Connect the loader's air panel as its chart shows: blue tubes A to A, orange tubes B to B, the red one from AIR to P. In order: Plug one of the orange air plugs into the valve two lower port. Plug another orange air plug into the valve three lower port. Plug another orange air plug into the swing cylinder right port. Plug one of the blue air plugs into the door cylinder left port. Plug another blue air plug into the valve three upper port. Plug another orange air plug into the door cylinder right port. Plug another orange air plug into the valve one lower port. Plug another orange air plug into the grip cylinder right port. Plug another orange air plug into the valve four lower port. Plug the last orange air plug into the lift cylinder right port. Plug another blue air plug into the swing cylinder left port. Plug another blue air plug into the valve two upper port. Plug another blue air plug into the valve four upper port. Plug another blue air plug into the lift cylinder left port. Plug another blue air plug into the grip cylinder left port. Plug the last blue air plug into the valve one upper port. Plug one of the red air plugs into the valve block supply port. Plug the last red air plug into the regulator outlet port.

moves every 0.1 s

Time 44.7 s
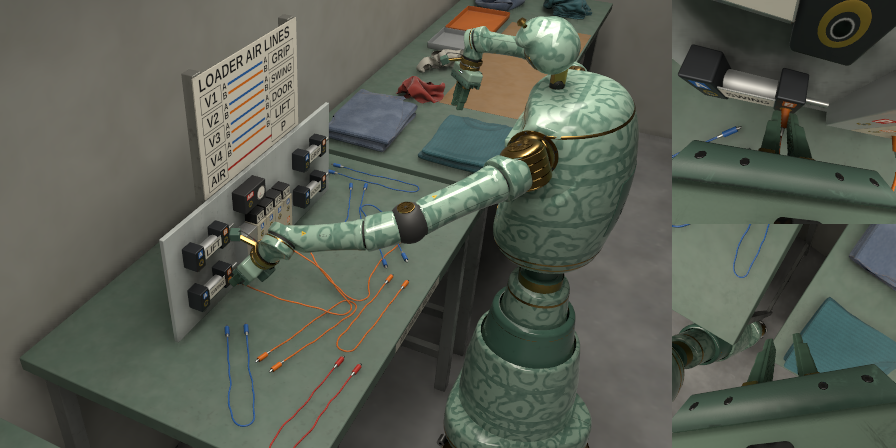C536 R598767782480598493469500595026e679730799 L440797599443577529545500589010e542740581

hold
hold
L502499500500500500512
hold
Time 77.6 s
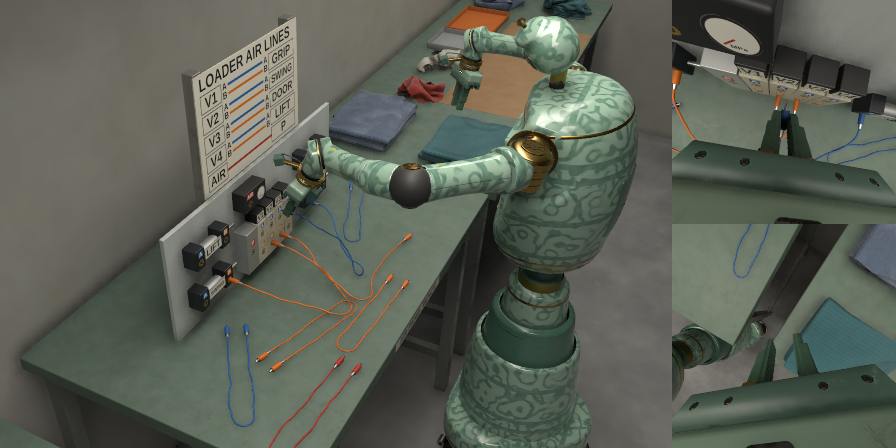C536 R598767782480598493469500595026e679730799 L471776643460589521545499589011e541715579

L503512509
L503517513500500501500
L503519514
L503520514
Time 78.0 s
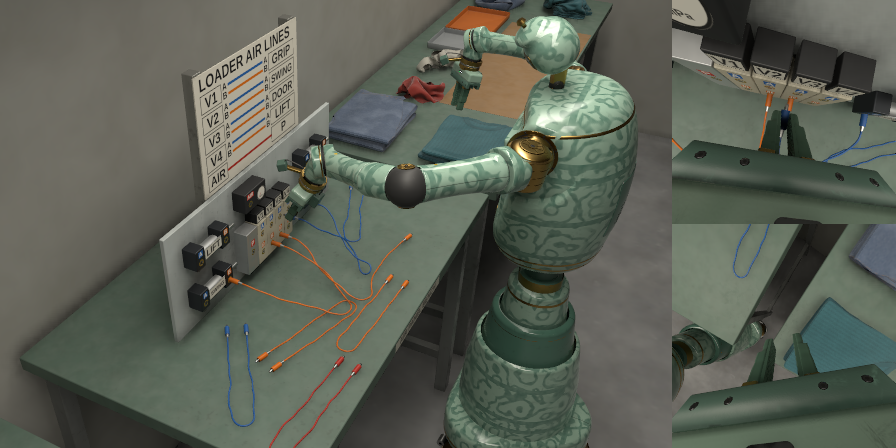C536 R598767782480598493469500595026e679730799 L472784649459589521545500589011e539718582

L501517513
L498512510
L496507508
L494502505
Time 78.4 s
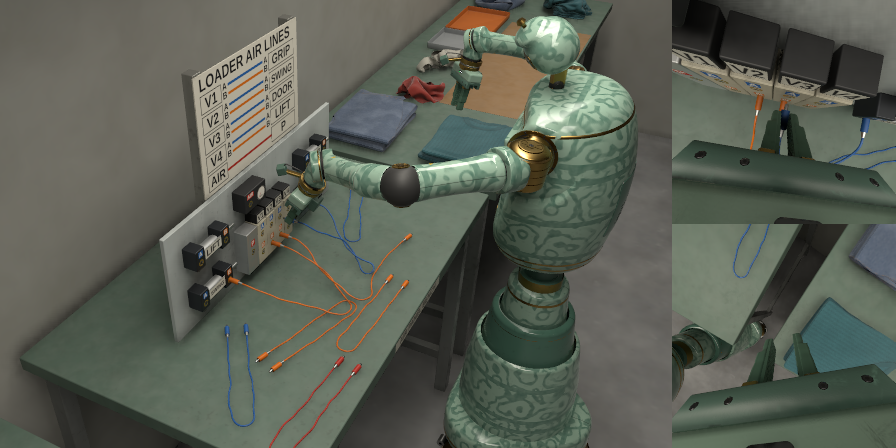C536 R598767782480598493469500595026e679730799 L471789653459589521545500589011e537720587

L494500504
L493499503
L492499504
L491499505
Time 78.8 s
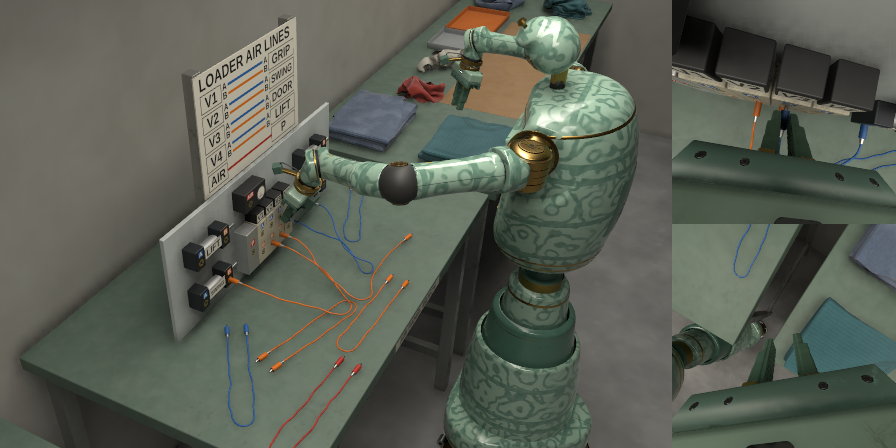C536 R599767782480598493469500595026e679730799 L468788654459589521545500589011e536721590

L489500506
L489501505
L491501504501500502500
hold
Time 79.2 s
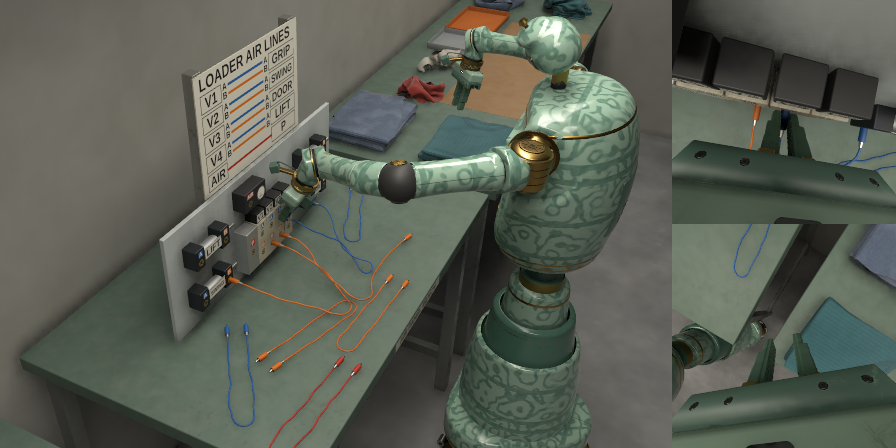C536 R599767782480598493469500595026e679730799 L467788655460589520545500589011e536721593

hold
hold
L498500501
L502500499
L503500499
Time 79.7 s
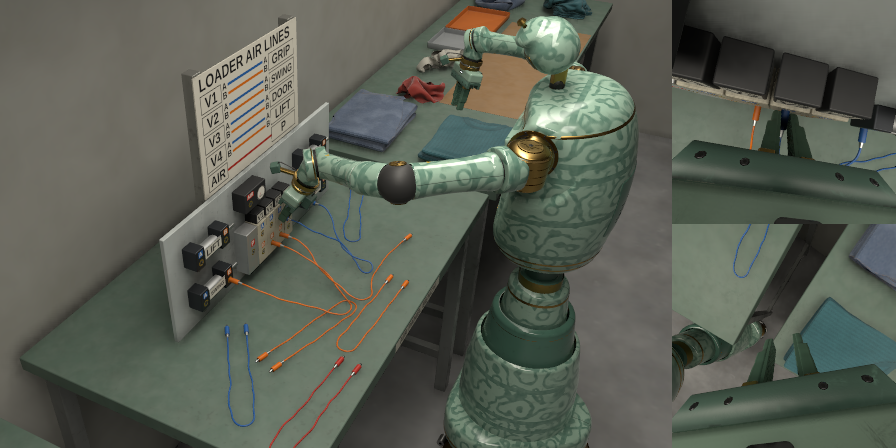C536 R598767782480598493469500595026e679730799 L467788655459589521545500589011e536721591

L503500500
hold
hold
L503500500500501499511
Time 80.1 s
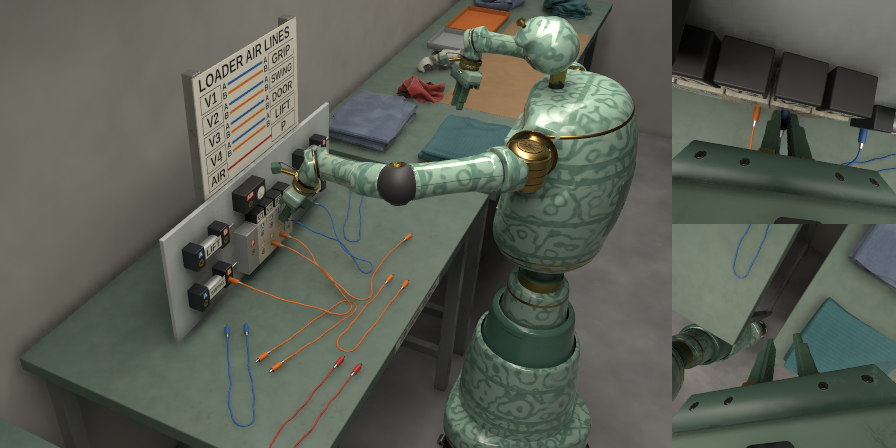C536 R598767782480598493469500595026e679730799 L467788655458588521545500590011e536721591

hold
hold
hold
L501498499
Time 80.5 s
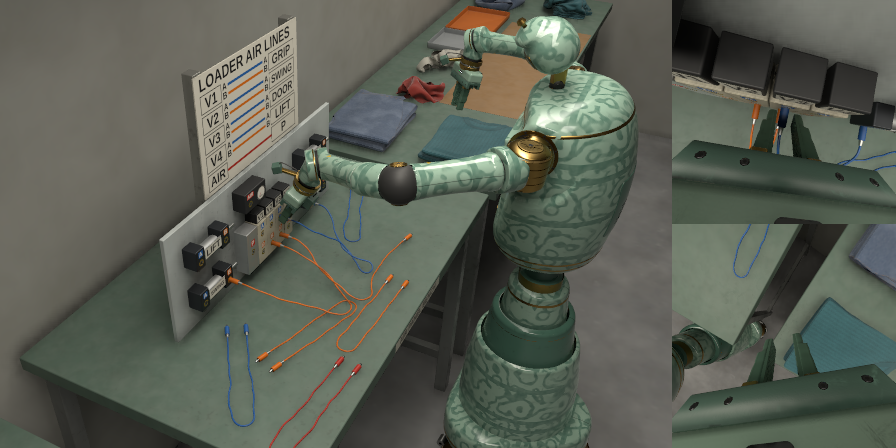C536 R598767782480598493469500595026e679730799 L468788655459589521545500589022e536721590

L504492497e502493495
L511485495500501500500e503489491
L523479494500505501500
L534477495500510501500
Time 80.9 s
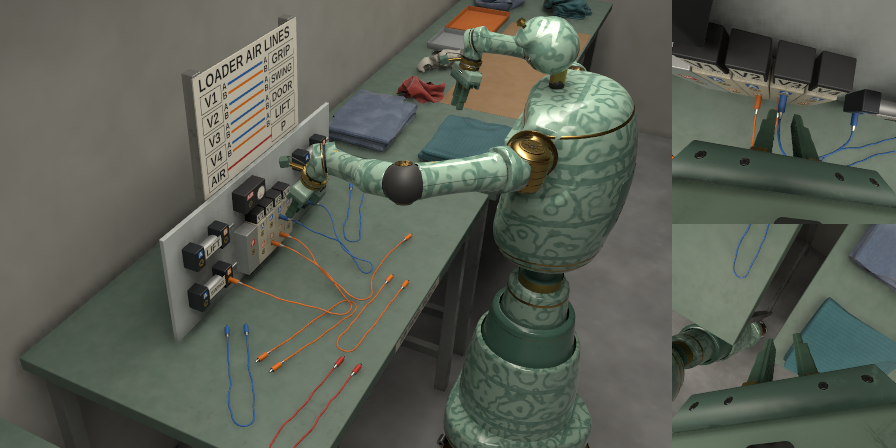C536 R598767782480598493469500595026e679730799 L475782653459588523549500587022e538717585

L545488502500519501500
L551502510501528501504
L553512514501532501500
L552516516502534501500
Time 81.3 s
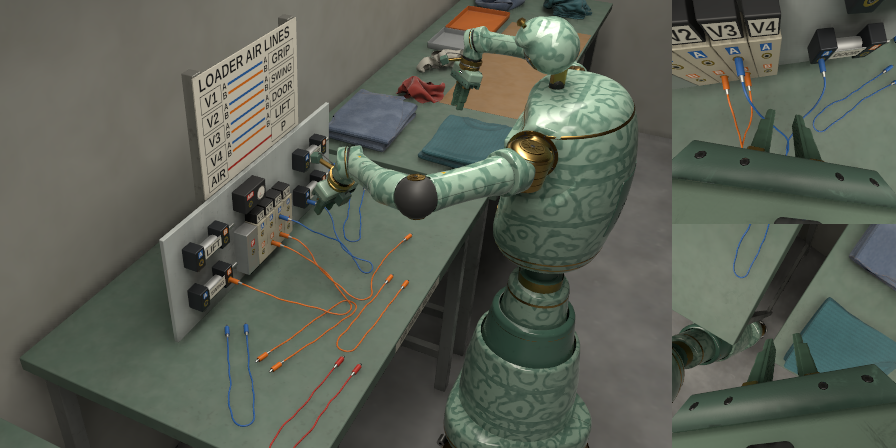C536 R598767782480598493469500595026e679730799 L496783657469587539579501561026e544719574

L551518517502534500500
L551519517502534500500
L551519517502534500500e501508498
L550519517503533500500e498507503
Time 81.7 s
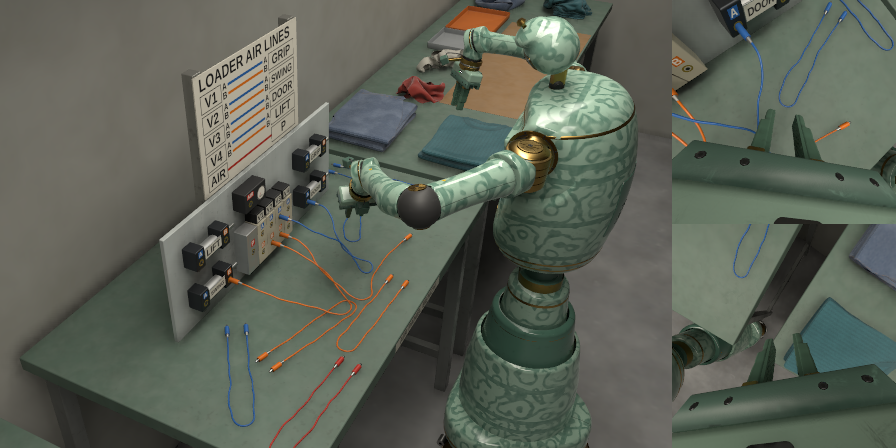C536 R598767782480598493469500595026e679730799 L517791664491586551599501516026e546723571

L550519517503533500500
L550519517503534500500
L551518517503534499500
L550517516502533498500
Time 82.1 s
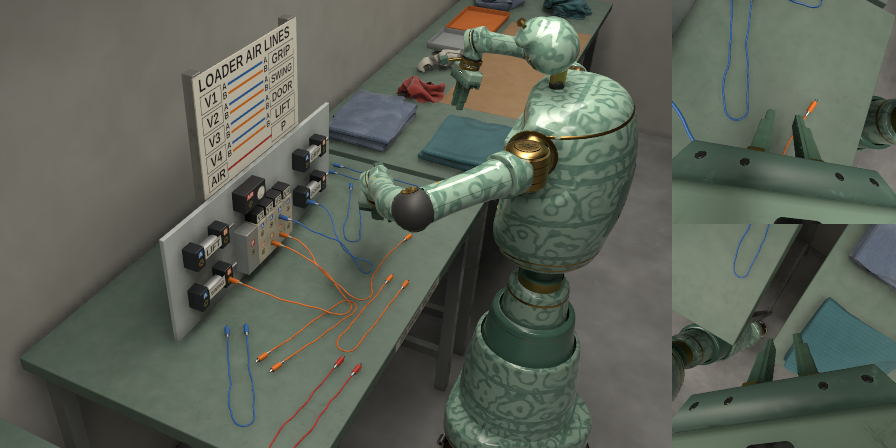C536 R598767782480598493469500595026e679730799 L538799671517584552595500468026e543728575

L545516515502530499500
L539514512502526499500
L529510509501519499500
L519506506501512499500
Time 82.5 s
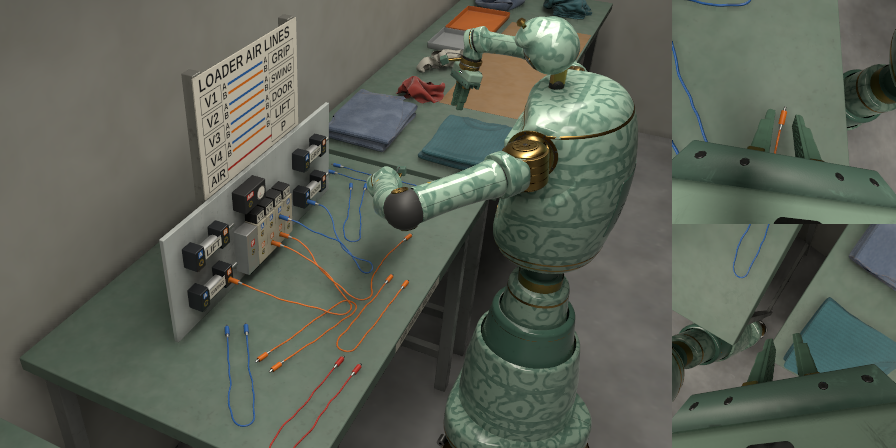C536 R598767782480598493469500595026e679730799 L553804676535583544578500438026e539733584

L509503503501506499500
hold
L500499499
L500499499
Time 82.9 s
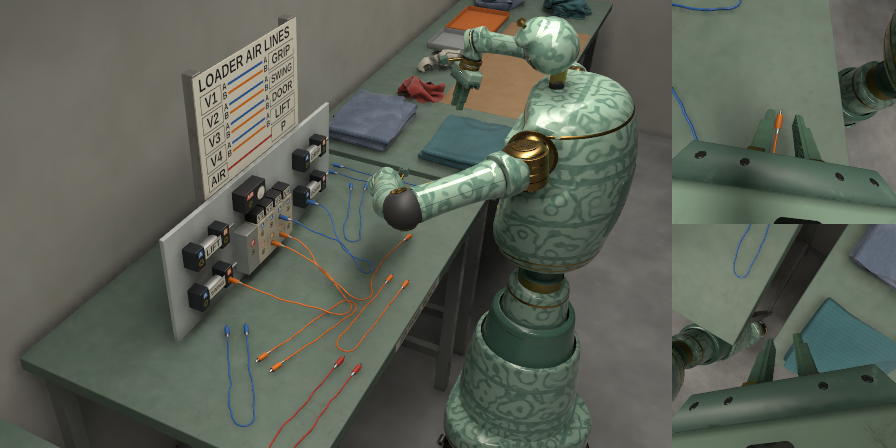C536 R598767782480598493469500595026e679730799 L554805676537582544576500435026e539734585

L500500500
L500506500
L500512500
L500519499500499500500e499507505
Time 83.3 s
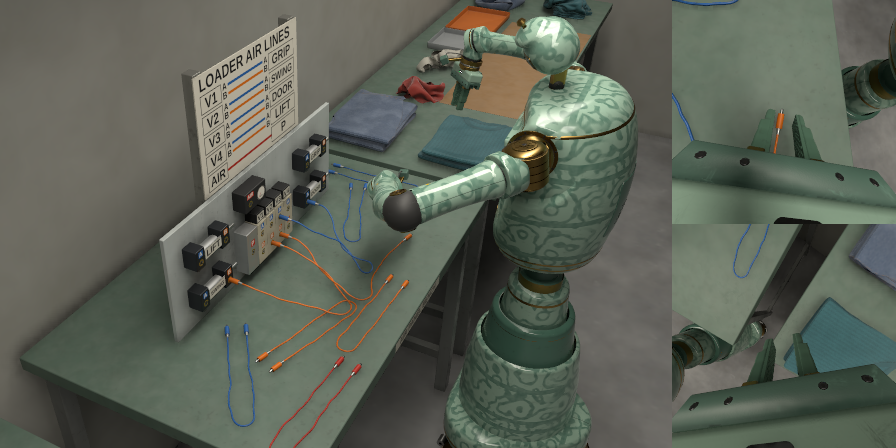C536 R598767782480598493469500595026e679730799 L554808676537582544576500435026e539735585

L501524499
L500523500
L500519500
L500513500
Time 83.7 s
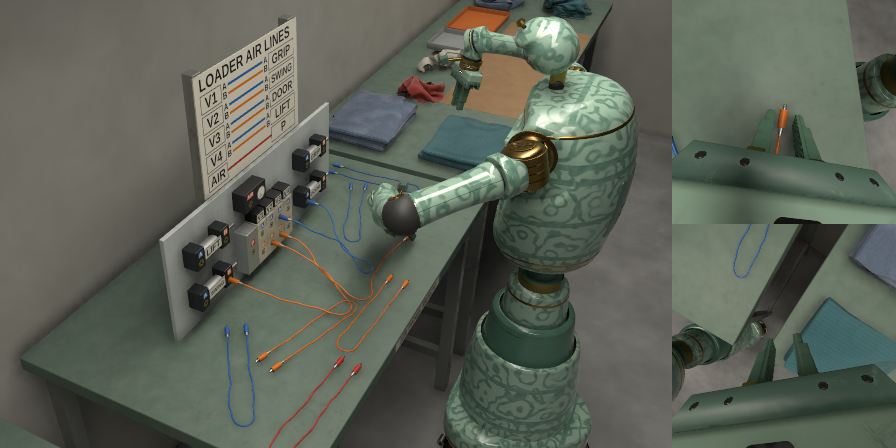C536 R598767782480598493469500595026e679730799 L554818676537582544577500436026e539740588

L501508500
L500504499
hold
hold
hold
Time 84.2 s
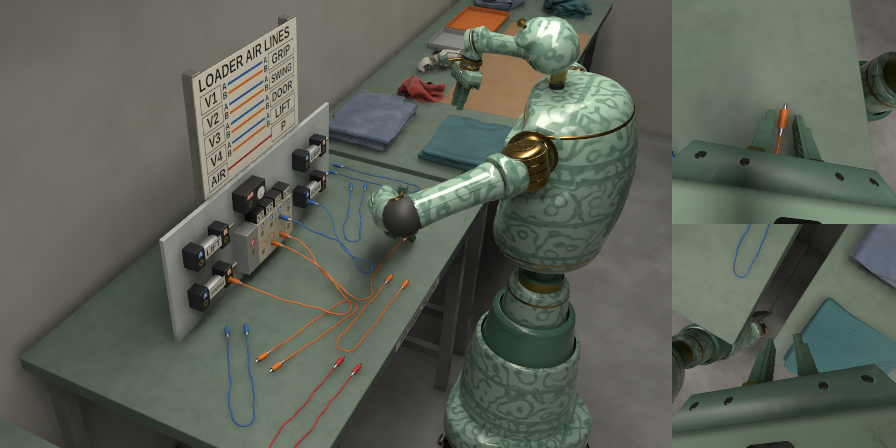C536 R599767782480598493469500595026e679730799 L554819676537582544577500436026e539741588

L500502499499500500492
hold
L501502499499500500492
hold
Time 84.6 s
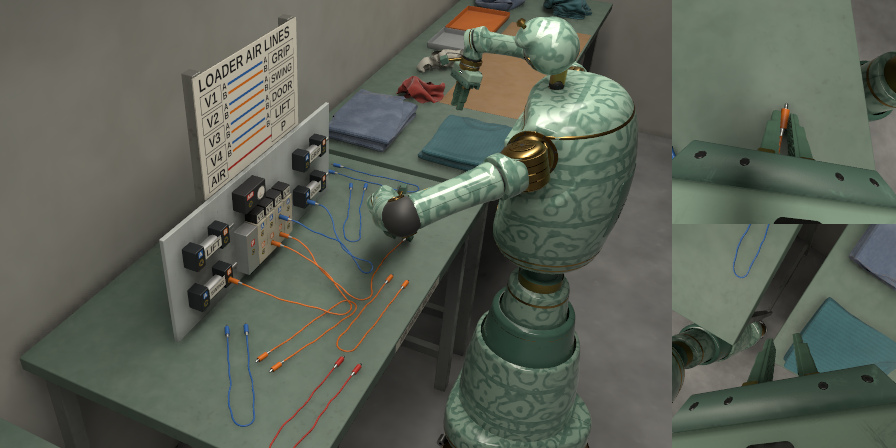C536 R598767782480598493469500595026e679730799 L554819676536582544577500436011e539741588

L502502499500500500495
hold
hold
hold
L502493499
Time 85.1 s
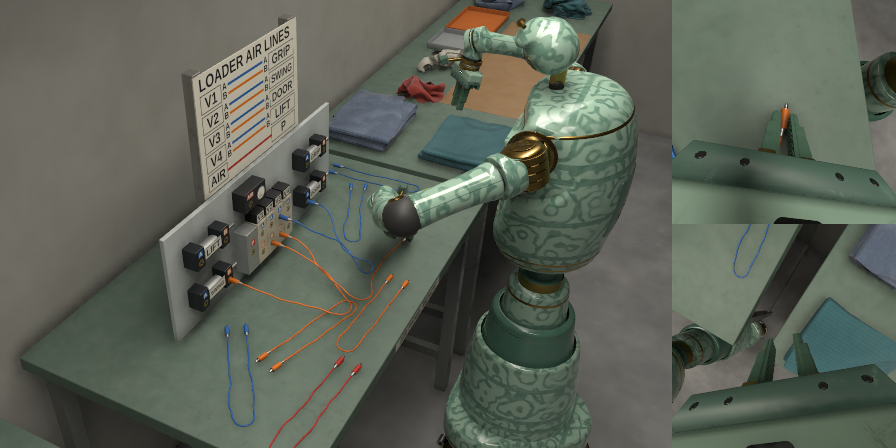C536 R598767782480598493469500595026e679730799 L554819676536582544577501436011e539741588

L501482499
L498467501500498500500
L496456502500495500500
L493448503499491500500e501471489
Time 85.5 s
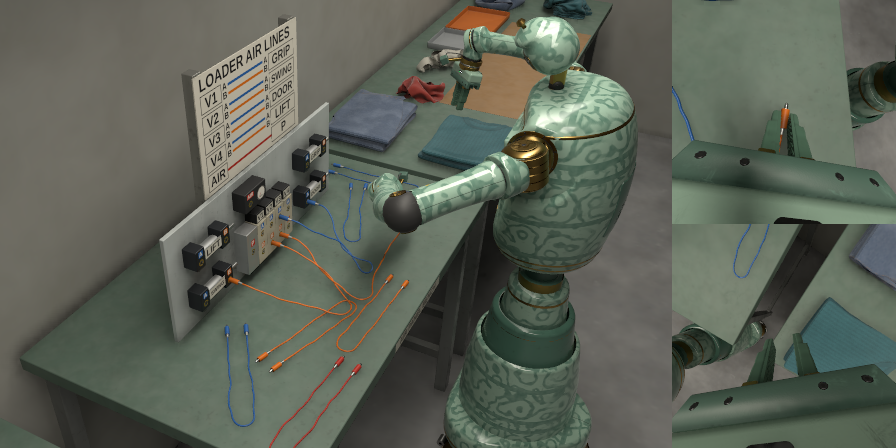C536 R598767782480598493469500595026e679730799 L553806676534582546579501439011e539735584

L490443504499488500500e502469489
L488441505500486499500e503469490
L487444506500484499500e504472490
L481451508500478500500e504474493
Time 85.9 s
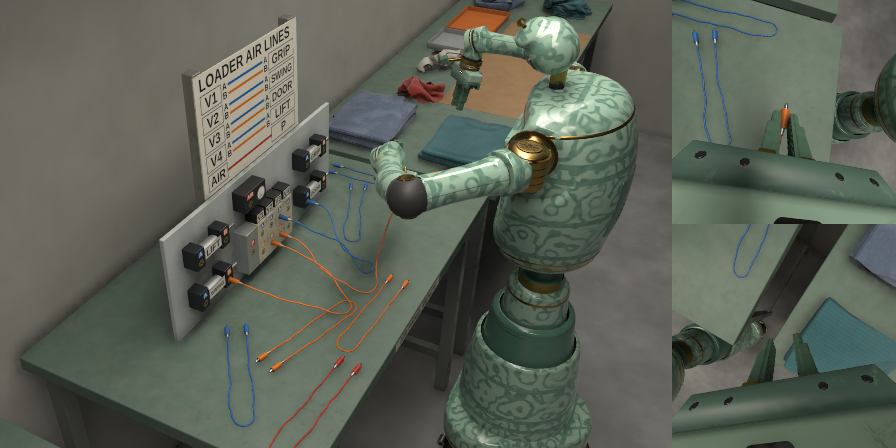C536 R598767782480598493469500595026e679730799 L548782678524582551590500457011e540722580

L476461510500472500500e503476497
L473477512500469500500
L472490512500467500500
L472498512500467500500
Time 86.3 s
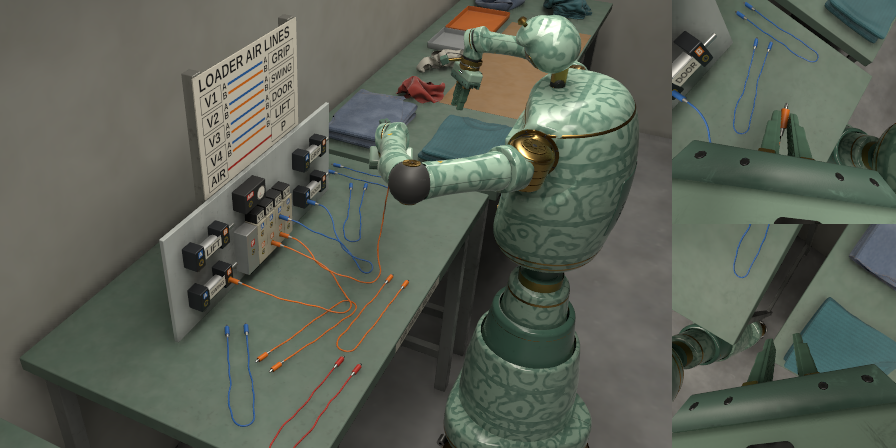C536 R598767782480598493469500595026e679730799 L537771683500582557600500500011e541714581

L472500512500467501500
L472502512500467501500
L472505512500466501500
L471510511500466501500
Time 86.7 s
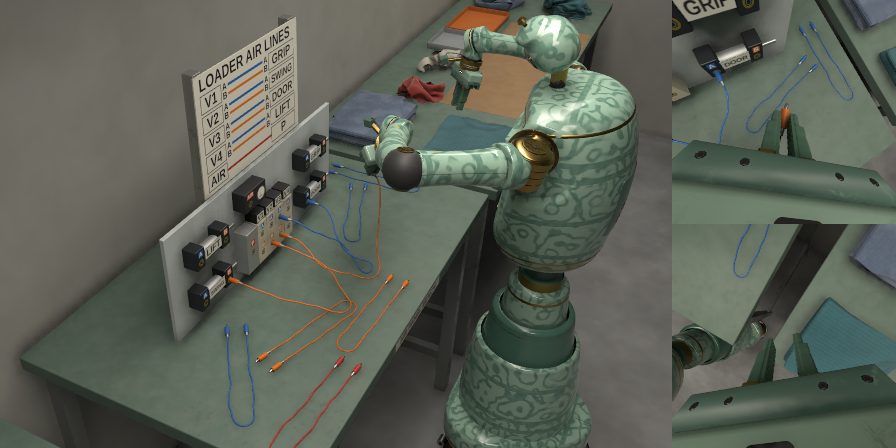C536 R598767782480598493469500595026e679730799 L525771688473582550588500547011e537711591

L471515511500467501500
L469520513500467500500e490503543
L467523515500468500500e492504547
L465525516500476501500
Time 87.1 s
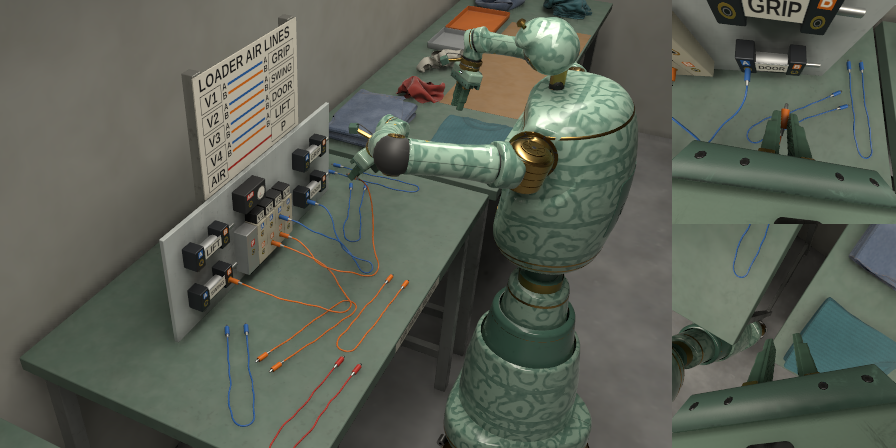C536 R598767782480598493469500595026e678731799 L511779694453582532557500583011e533712608

L467523515500485501500
L476519510
L485512507500498500500
L492506504
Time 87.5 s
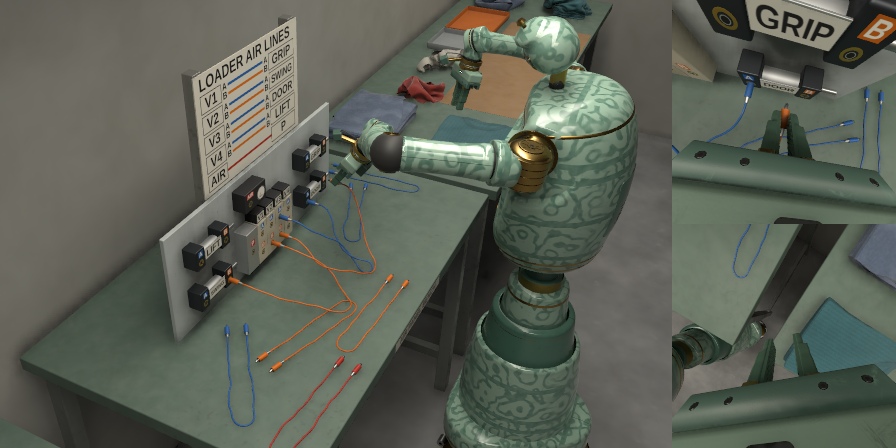C536 R598767782480598493469500595026e679730799 L500787699449582525545500590011e533717618

L497503502
hold
hold
hold
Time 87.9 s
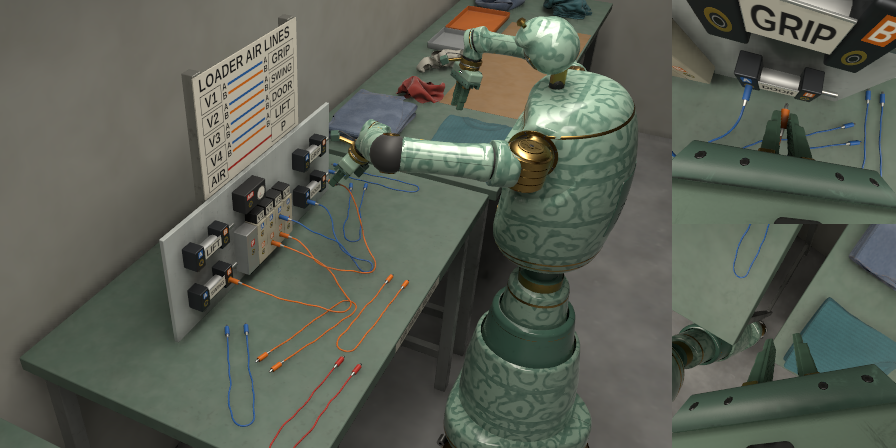C536 R598767782480598493469500595026e679730799 L500787700449582525545500589011e533718618

L501505503
L502510508
L503514512
L504516514
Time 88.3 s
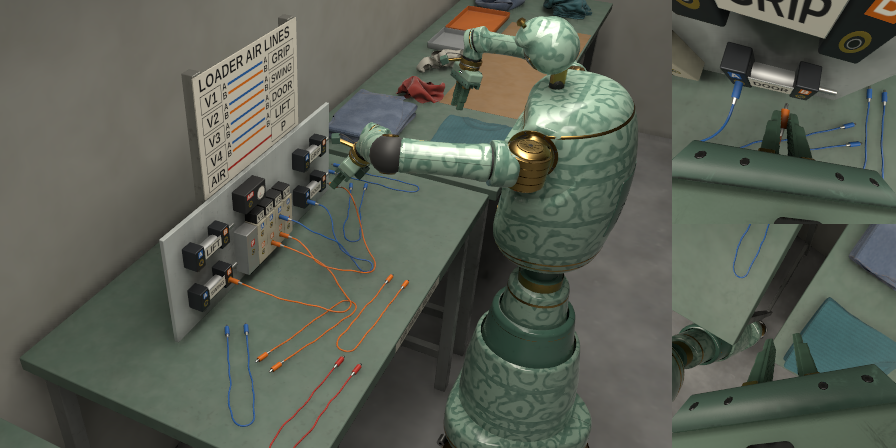C536 R598767782480598493469500595026e679730799 L500792704449582525545500589011e533720622

L503516514500500499500
L501514514
L498510511500501500500
L496506508
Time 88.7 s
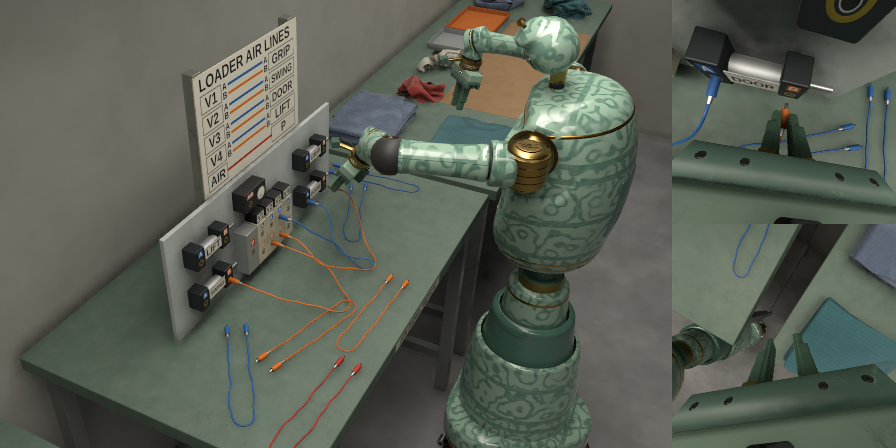C536 R598767782480598493469500595026e679730799 L500798709450583525545500589011e534725628

L494501505
L494499503
L493499503
L492500504e501499506
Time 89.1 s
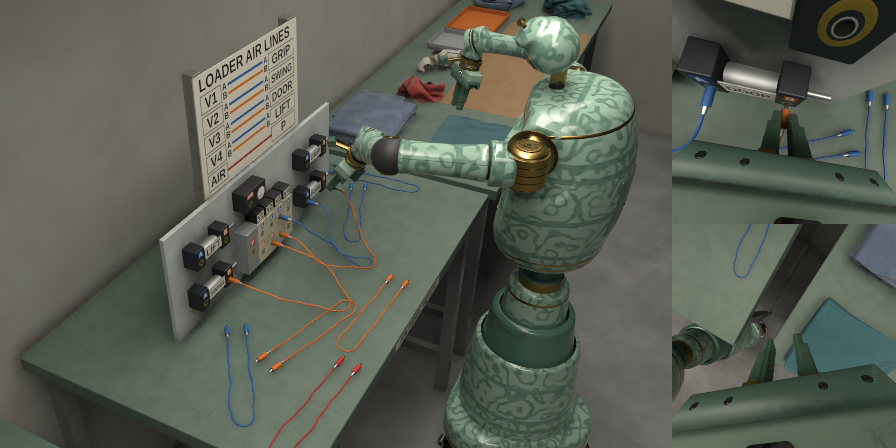C536 R598767782480598493469500595026e679730799 L497798710450583525545500589011e534726630

L491500505
L489500506
L489500505
L491500504
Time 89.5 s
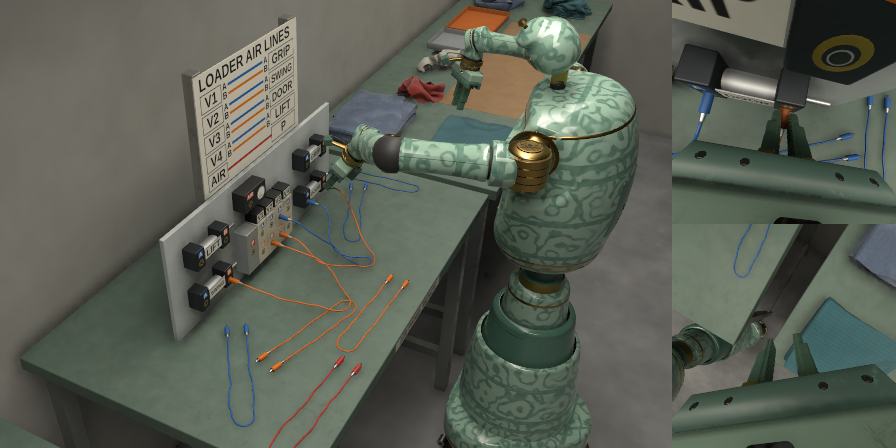C536 R599767782480598493469500595026e679730799 L496798711451583525545500589011e535726632

hold
hold
hold
L498500501
L502500499
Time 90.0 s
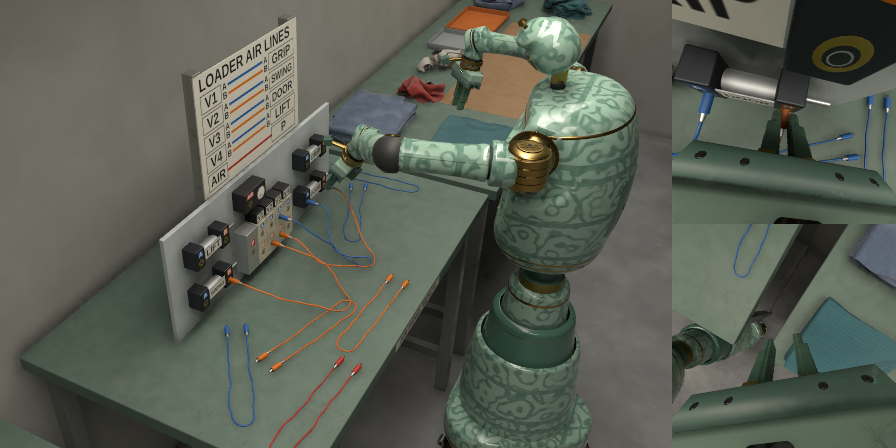C536 R599767782480598493469500595026e679730799 L496798711450583525545500589011e534726632

L503500498
hold
hold
hold
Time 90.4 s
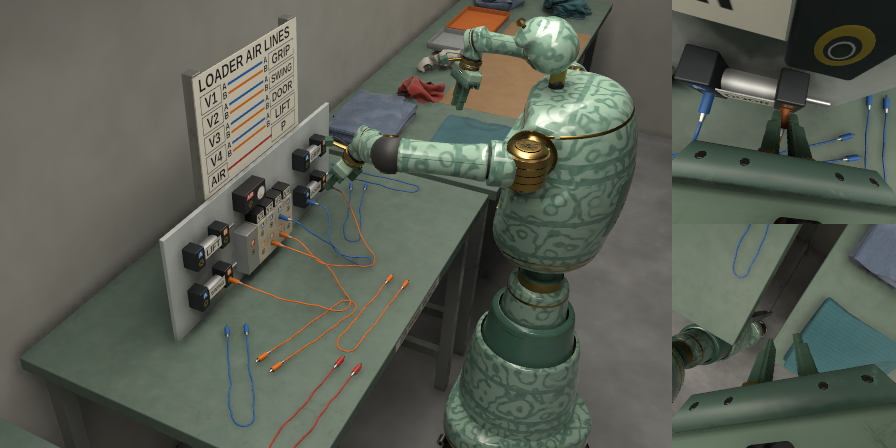C536 R598767782480598493469500595026e679730799 L496798711449582526545500589011e534726631

L503500499500500499511
hold
L502499499
hold
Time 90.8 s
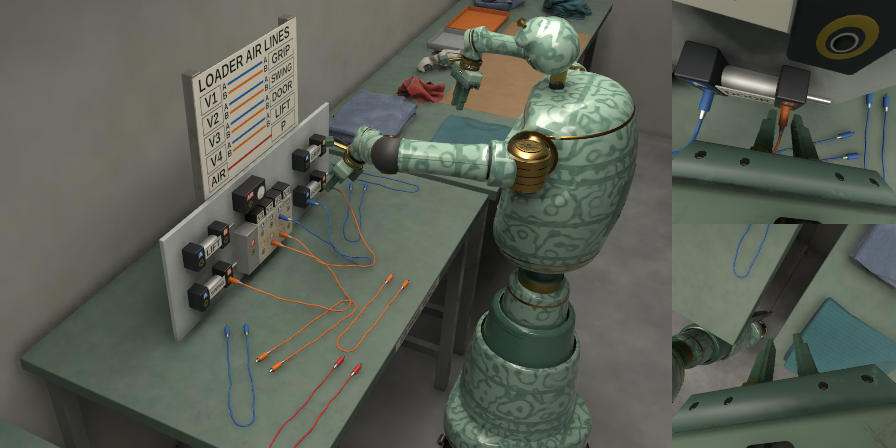C536 R598767782480598493469500595026e679730799 L496798711450583526545500589022e534726631

L501498499
L506492497
L512485492
L521479483500504500500
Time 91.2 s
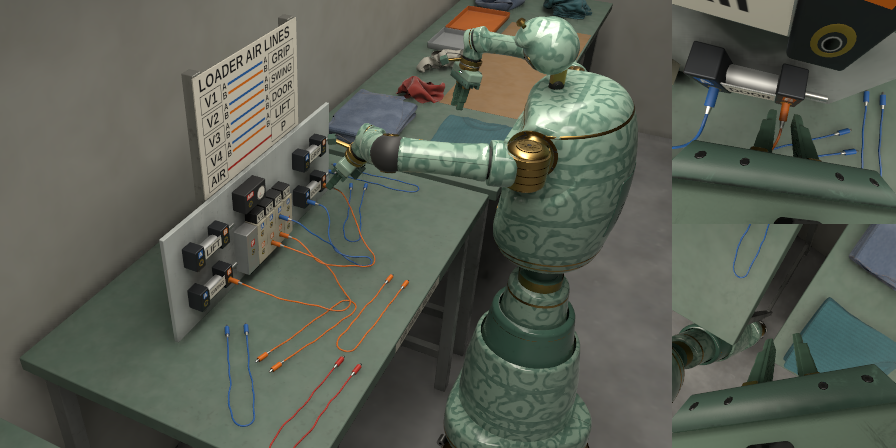C536 R598767782480598493469500595026e679730799 L499795710450583526545500589022e534723629

L528478472500510500500
L529487459500520500500e499487442
L528500449500527500504e504496429
L526508444500532500500e511503423
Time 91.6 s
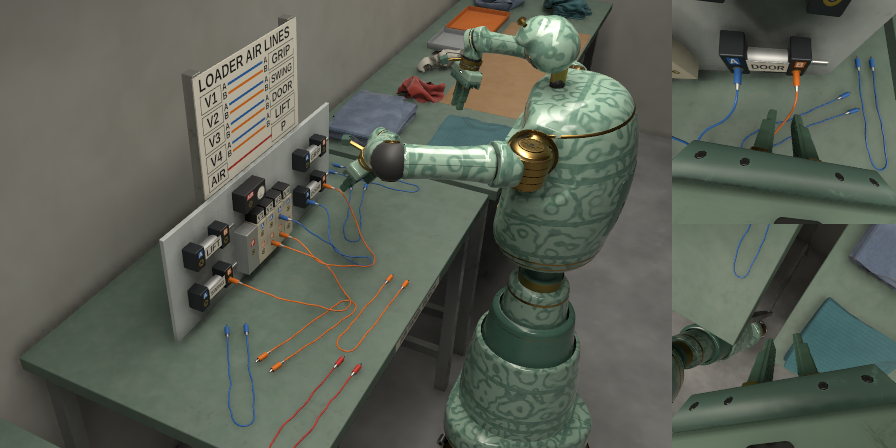C536 R598767782480598493469500595026e679730799 L510790694457582538567500574026e533718606

L525512444500533500500e518504426
L523512445500533500500e525503431
L523512447500532499500
L522512449500531499500
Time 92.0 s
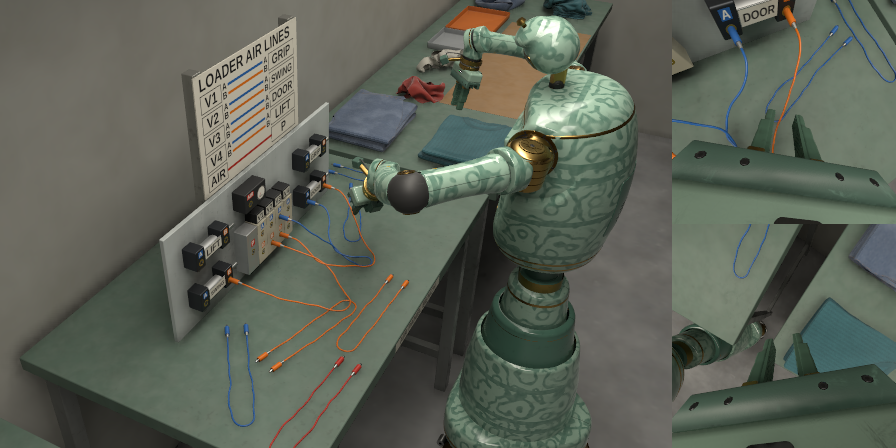C536 R598767782480598493469500595026e679730799 L520795671480582553594501535026e542720577

L520512452500529500500e530513456
L519511452500529500500e533520458
L522512446500532499500e534517463
L524512444501534499500
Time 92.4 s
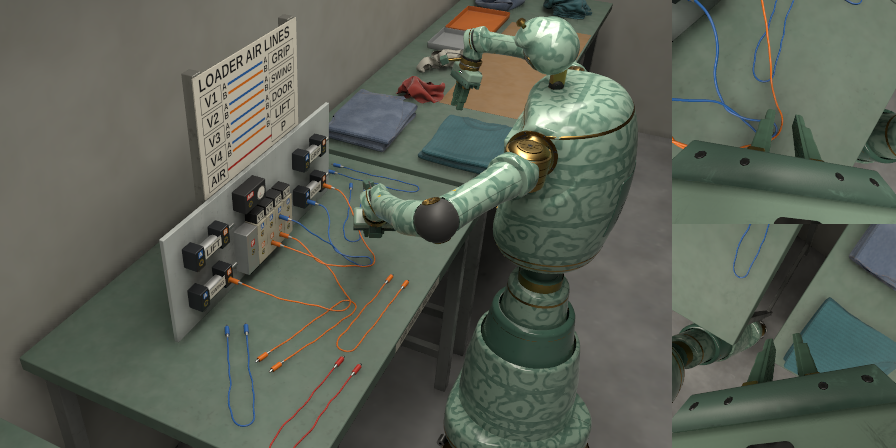C536 R598767782480598493469500595026e679730799 L529800649504583556600500492026e556725559

L523512447501533499500
L519510455501528500500
L514507468500520500500
L509505480500512499500
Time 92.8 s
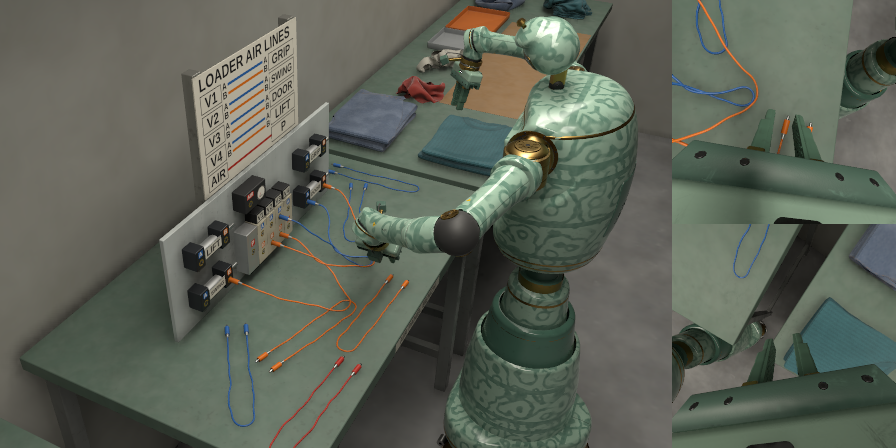C536 R598767782480598493469500595026e679730799 L537804631525582551589501454026e563727552

L504502490500506499500
hold
hold
hold
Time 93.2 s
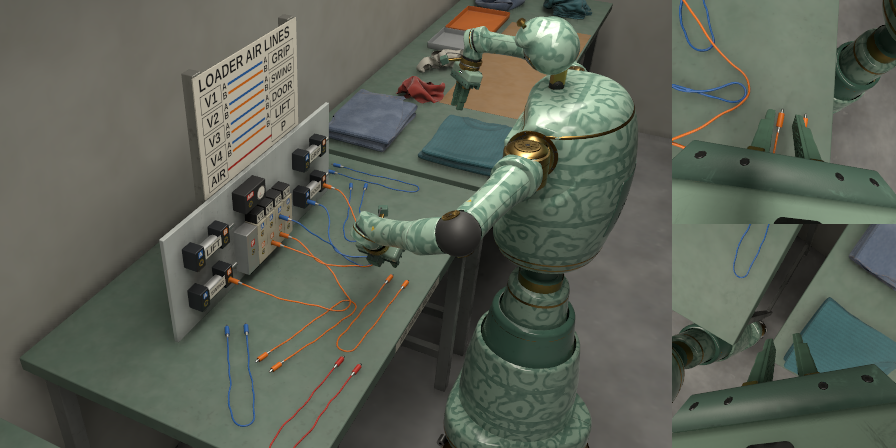C536 R598767782480598493469500595026e679730799 L538804628529582550586500450026e564727552

L501506499
L501513499499501500500
L502522499
L502526499500501500500
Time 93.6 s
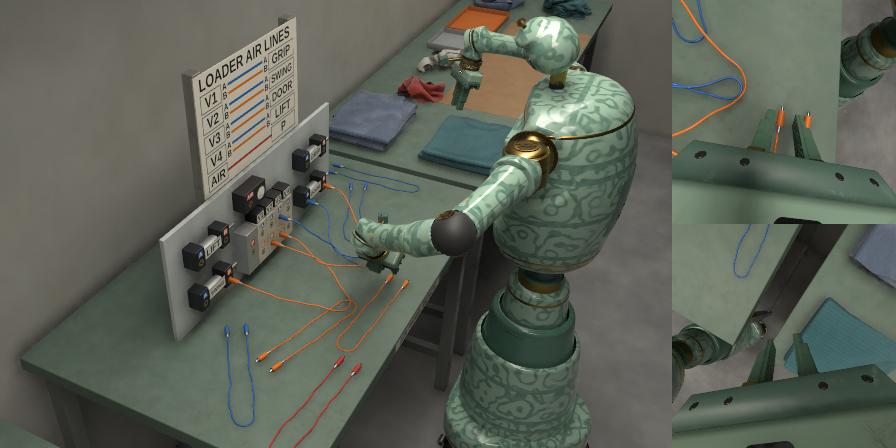C536 R598767782480598493469500595026e679730799 L538811628530582549586500449026e562728553

L501524499
L501519499
L501513500
L500508500
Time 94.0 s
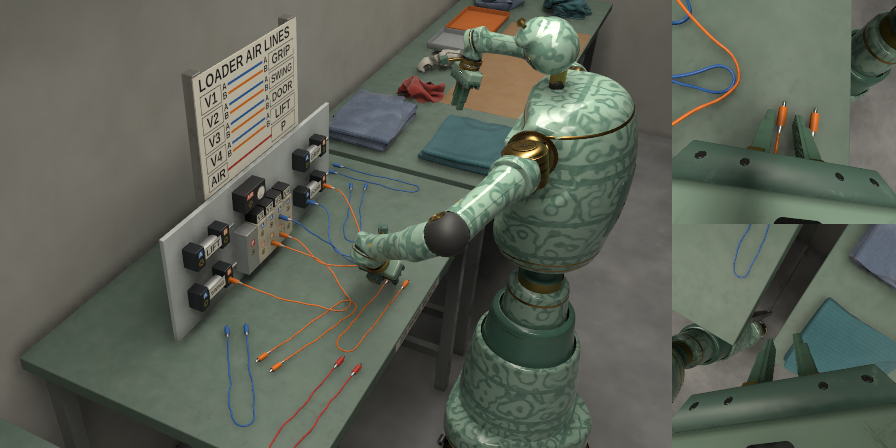C536 R598767782480598493469500595026e679730799 L538819628530582549586500448026e559730556

L500504500
hold
L500503500499501500492
hold
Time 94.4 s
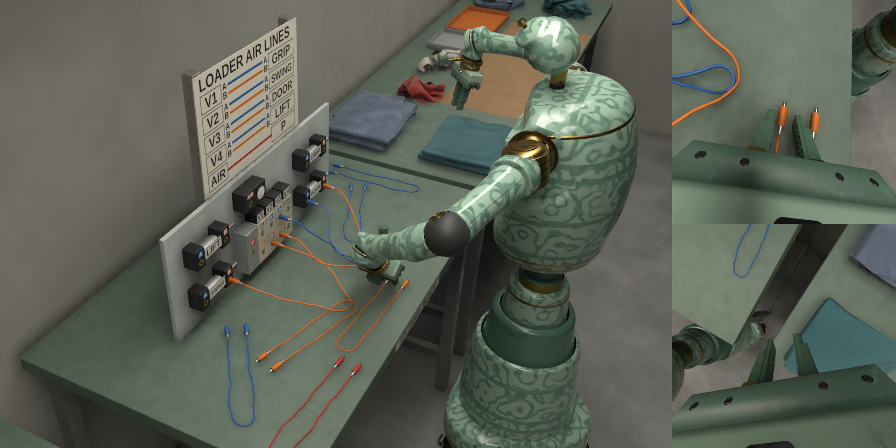C536 R599767782480598493469500595026e679730799 L538819628529582549585500448018e559731556

L500503500500500500492
L501503499500500500492
hold
L501503500499500500495
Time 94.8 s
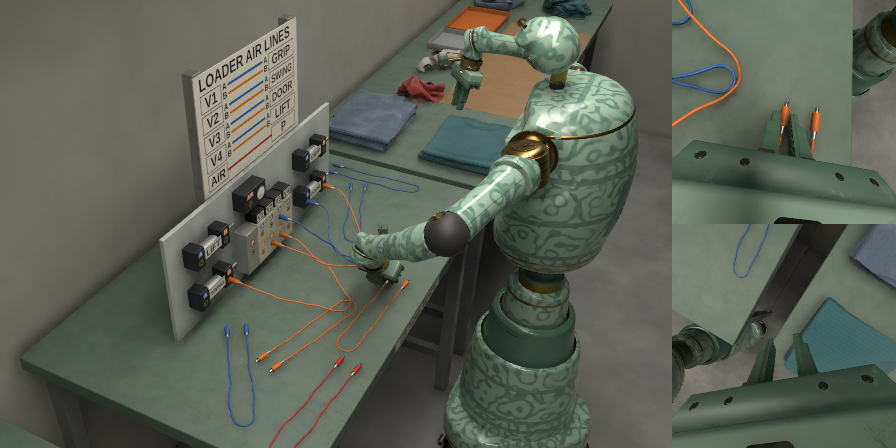C536 R599767782480598493469500595026e679730799 L538819628529582549585500448011e559731556

hold
hold
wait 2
L501494500
L501482499
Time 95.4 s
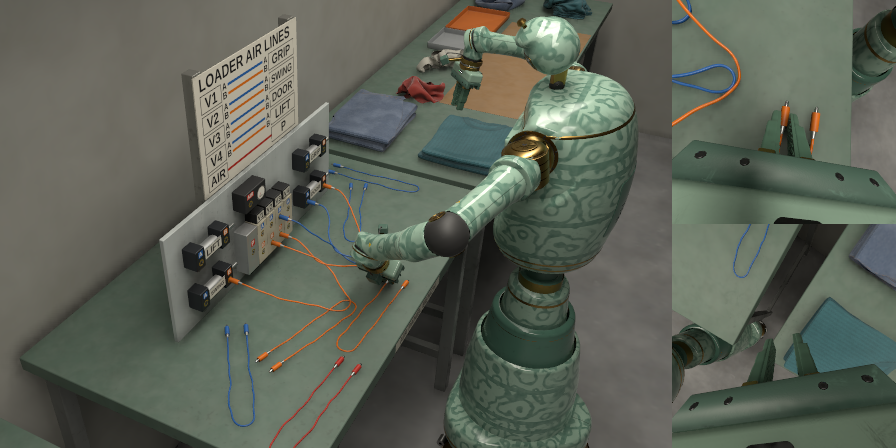C536 R598767782480598493469500595026e679730799 L538818627529582549585500448011e559730556

L497464500500498500500
L494452499500496499500
L490445499500493499500
L487441498500491500500
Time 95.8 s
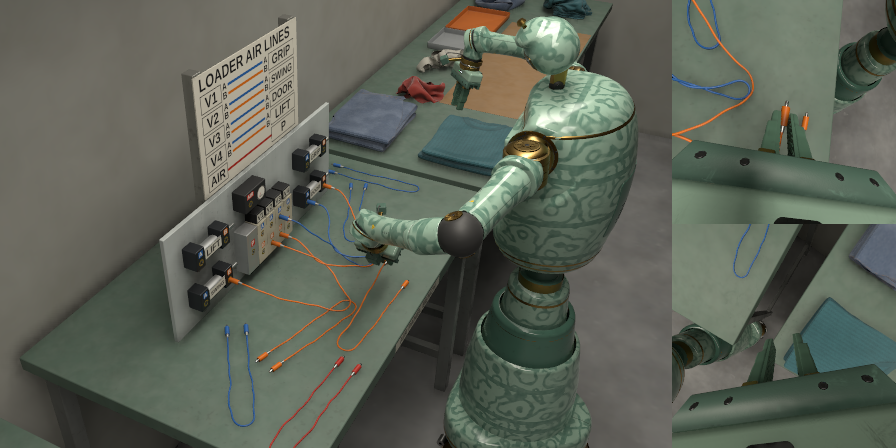C536 R598767782480598493469500595026e679730799 L536800627526582550589500454011e566726551

L485439498500490500500
L484439498500488499500
L478442497500484499500
L471447496500480500500
